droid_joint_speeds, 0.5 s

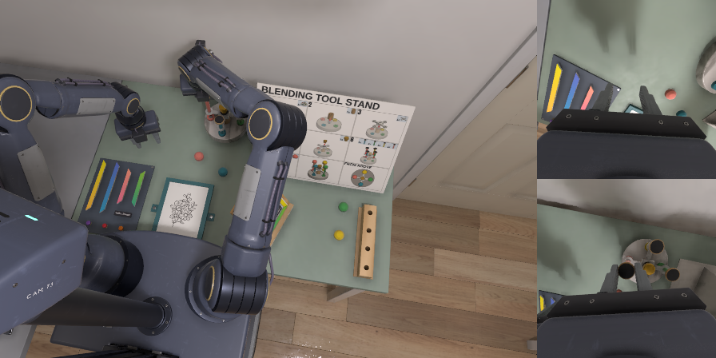R joints -6 58 31 74 -54 57 37, 594 15 156, 24 11 -97, 28 -96 -4, 28. L joints -16 38 -13 108 -19 38 47, 445 167 94, 0 0 -100, 44 -90 0, 48. Torso joints 542. Base. Camera -9 -276 1105, 36 6 -93, 17 -99 0

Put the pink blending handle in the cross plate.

[0.01, 0.04, -0.04, 0.02, -0.03, -0.07, 0.02, 0.78, 0.00, 0.00, 0.00, 0.00, 0.00, 0.00, 0.00, 0.57, 0.000, 0.000, 0.000, 0.000]
